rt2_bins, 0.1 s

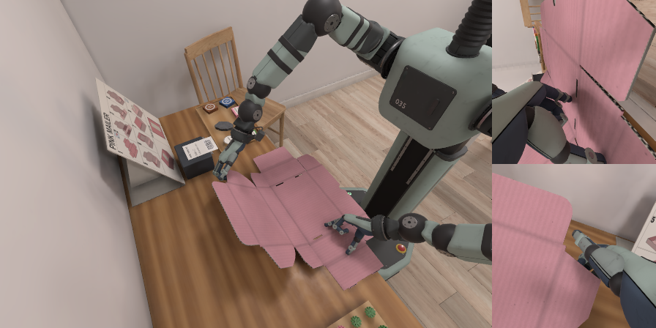R 625 -129 924, 1 51 -86, 98 -19 -10, 0, tips 54 81 67, 19 67 88, 4 71 93, -12 66 89. L 427 134 809, 65 -1 -76, -1 100 -2, 57, tips 11 7 103, 12 -88 104, 5 -37 63, -8 -34 56. Base. Camera 769 311 1528, -25 -60 -76, -89 45 -6

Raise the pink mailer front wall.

0 123 128 133 133 130 132 255 128 128 128 128 128 128 128 128 128 128 128 128 128 128 128 128 128 128 121 128 128 128 128 128 128 128 128 128 128 128 128 128 128 128
